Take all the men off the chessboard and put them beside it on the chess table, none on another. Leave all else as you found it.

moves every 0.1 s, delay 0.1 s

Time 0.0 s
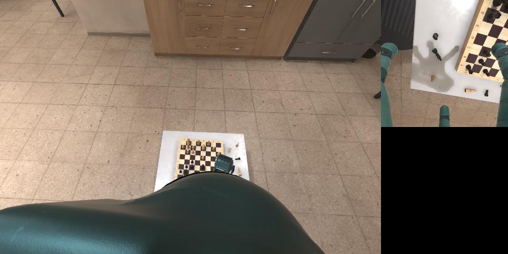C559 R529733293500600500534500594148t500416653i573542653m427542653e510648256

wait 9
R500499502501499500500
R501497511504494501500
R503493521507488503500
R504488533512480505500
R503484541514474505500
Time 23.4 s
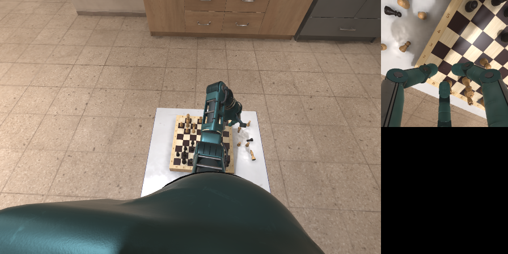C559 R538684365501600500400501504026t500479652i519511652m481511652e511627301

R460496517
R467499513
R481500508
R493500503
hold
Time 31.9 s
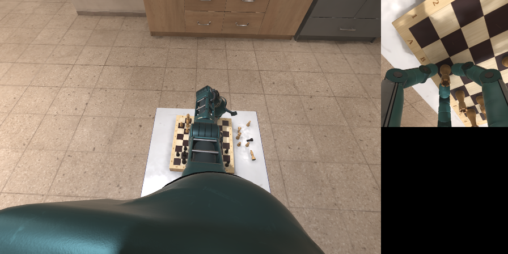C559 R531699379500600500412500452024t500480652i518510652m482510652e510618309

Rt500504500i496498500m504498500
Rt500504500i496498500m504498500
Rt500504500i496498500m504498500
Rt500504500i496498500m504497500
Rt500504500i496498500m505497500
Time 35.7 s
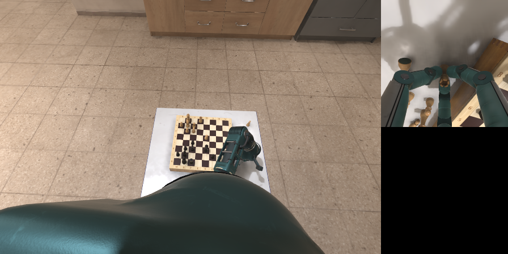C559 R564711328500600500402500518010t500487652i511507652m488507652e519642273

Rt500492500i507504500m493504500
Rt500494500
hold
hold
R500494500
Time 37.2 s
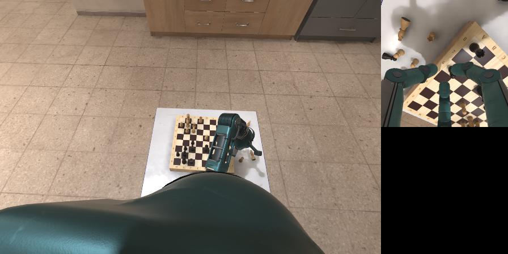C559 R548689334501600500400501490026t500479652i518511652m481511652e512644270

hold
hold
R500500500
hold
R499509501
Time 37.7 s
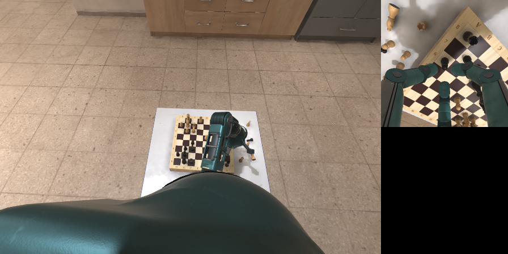C559 R545690335500600500400500490026t500479652i518511652m481511652e511644271

R498523502
R497529502
R498522501
R500512500
hold
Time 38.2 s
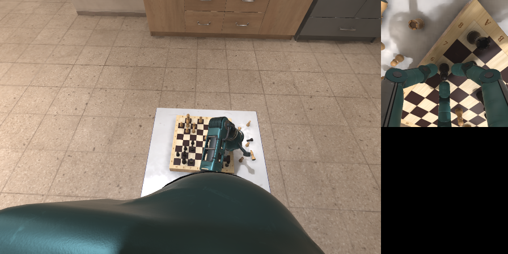C559 R544700336500600500400500490026t500479652i518511652m481511652e511644270

hold
hold
Rt500504500i496498500m504498500
hold
Rm504498500
Rt500504500i496498500m504498500
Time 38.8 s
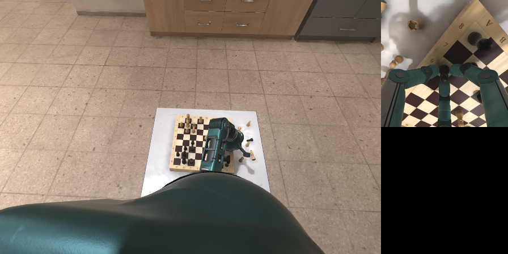C559 R545700336500600500400500490019t500482652i515509652m485509652e511644270

Ri496498500m504498500
Rt500504501i496498500m504498500
Rt500504501i496498500m504497500
Rt500504500i496498500m504497500
R502497499i496498500m502499500
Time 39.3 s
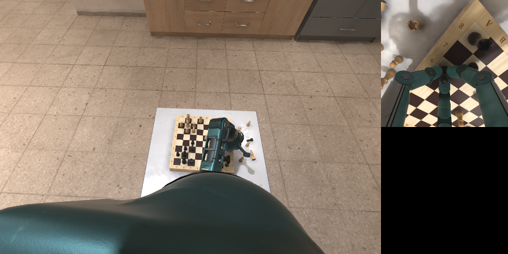C559 R545700336500600500400500490008t500487653i511506653m489506653e511644270

R505493496t500504498i496498497m505497497
R511491489t500507496i491495494m509495494
R520492480t500510495i488493492m513492492
R526497474500502500500
R528504472500503500500m512493493
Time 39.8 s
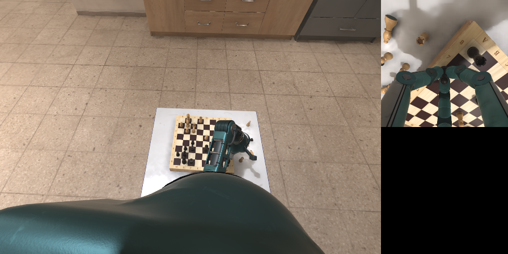C559 R552697328500600500400500491005t500489652i509505652m491505652e512646265

R527511474500504499500
R524518476499504499500
R519525481499504500500
R512530488500503500500
R506528494
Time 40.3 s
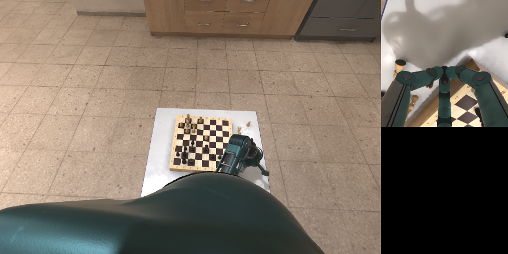C559 R563707318499600500400499498005t500489652i509505652m491505652e514647260

R501519498
R500510500
hold
hold
R500500500
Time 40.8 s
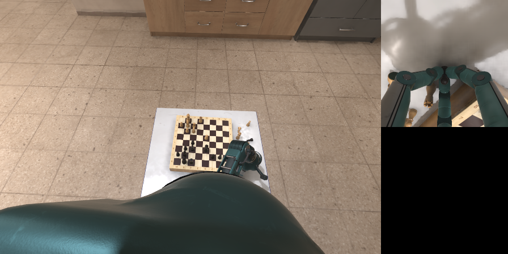C559 R564712317500600500400500498005t500489652i509505652m491505652e514647260

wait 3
R500501500t500508496i491494494m510494494
Rt500503499i496498498m504498498
Rt500499500i501500500m499500500
hold
Rt500498500i501501500m499501500
Rt500498500i502501500m498501500
Rt500495500i504502500m496503500
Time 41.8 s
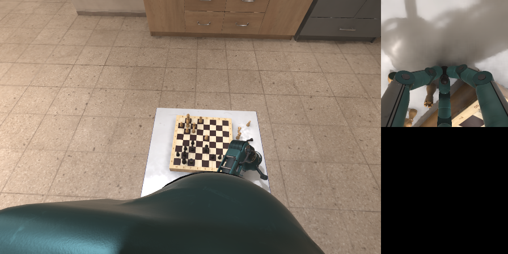C559 R564712317500600500400500498009t500487652i511506652m489506652e514646260

Rt500492500i508504500m492505500
Ri506503500m494504500
hold
R500499500t500499500
R500492500
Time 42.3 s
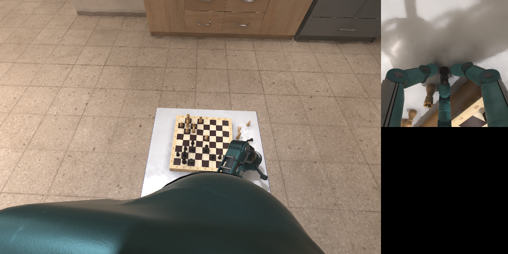C559 R564713317500600500400500498026t500479652i518510652m482511652e514646260

R499484500
R497478501500495500500
R495476501500488500500
R493477501500483500500
R490479500500483500500
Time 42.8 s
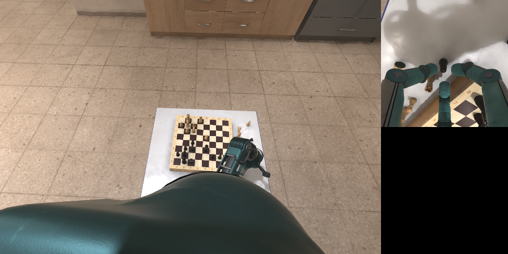C559 R562703318500600500401500487026t500478653i518510652m482511652e512647257

R487481501500483500500
R485483501500483500500
R484484501500482500500
R483485500500483501500
R482486500500483501500
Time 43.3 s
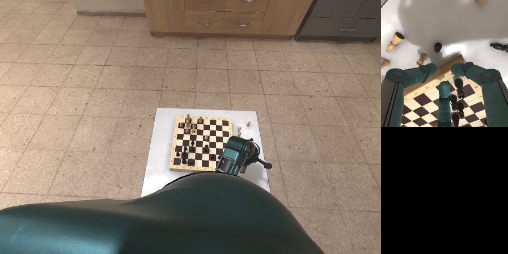C559 R555693318501600500410501456026t500478653i518510652m482511652e509648252

R481487501500483500500
R479489502500488500500
R479491502
R486495501
R494498500
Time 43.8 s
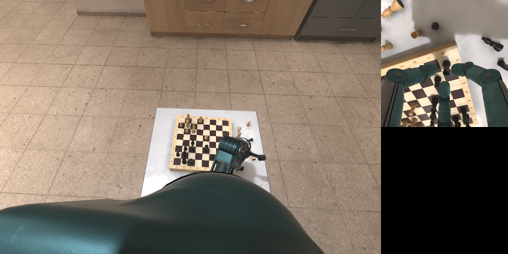C559 R545688318501600500420501439026t500478653i518510652m482511652e507648249

R499500500
hold
R500501500
R499514500
R498530501
R498531500
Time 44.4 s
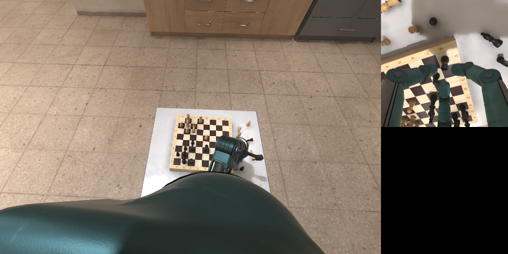C559 R544691318500600500420500440026t500478653i518510652m482511652e506648248

R499521499500500500500
R500509499
R500503500
hold
hold
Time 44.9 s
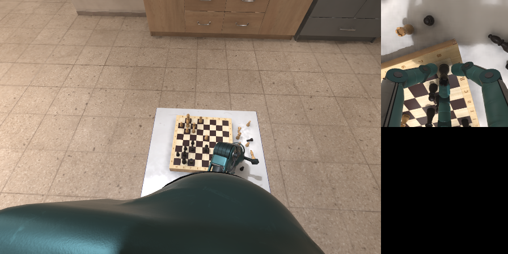C559 R543699318500600500420500440026t500479653i518510652m482511652e506648247

Rt500502500i499500500m501499500
Rt500505500i497498500m504498500
Rt500505500
Rt500505500i496498500m504498500
Rt500505500i496498500m504497500
Rt500505500i496498500m504498500
Rt500505500i496498500m504497500
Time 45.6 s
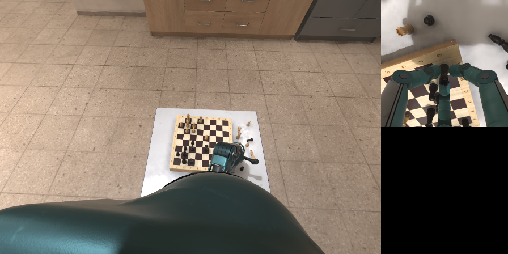C559 R543699318500600500420500440013t500486653i514508652m487508653e506648247

Rt500505500i496498500m505497500
Rt500501500i500500501m502499500
R501496497t500503498i496497498m505497497
R501491493t500507496i491495494m509495494
R505489482500501500500
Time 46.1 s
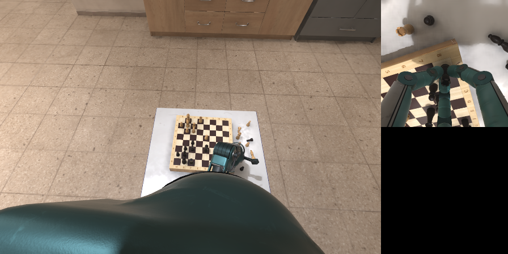C559 R544698318500600500420500440008t500489653i512507653m490506653e505648246

R510489470
R513494462500502500500
R514500462500503500500
R512511467500504500500t500507496i491495495m509495495
R509522474499504500500
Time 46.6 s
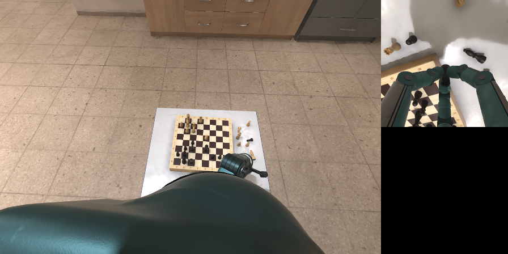C559 R549695301500600500418500443006t500490652i511506652m490506652e499648236

R506530484499503500500i490494495
R504534494500502499500t500507496m510495494
R501528498t500508496i489493494m511494494
R499518499i489493493m511494493
R500508500
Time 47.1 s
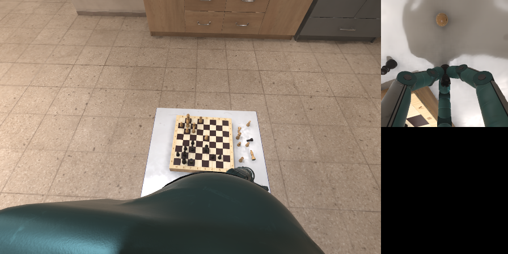C559 R551709296500600500416500446006t500490652i511506652m490506652e497648234

R500503500
hold
hold
Ri491494495m509495495
Rt500503499i496498498m504498498
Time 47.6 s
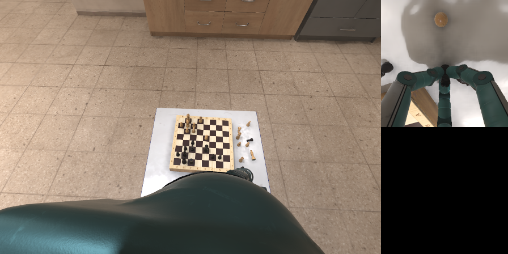C559 R551711296500600500416500446006t500490652i511506652m490506652e497648234

Rt500499500i501500500m499500500
Rt500499500
Rt500498500i501501500m499501500
Rt500498500i502501500m498501500
Rt500495500i504502500m496502500
Rt500492500i507504500m494504500
Rt500493500i505503500
hold
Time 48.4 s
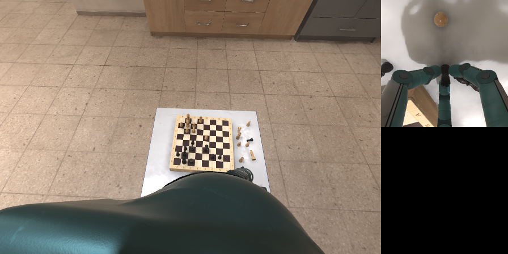C559 R551711296500600500416500446021t500482652i517510652m484509652e497648234

Rt500498500
R500491500
R500480500
R500467501500503500500
R500457503500506500500
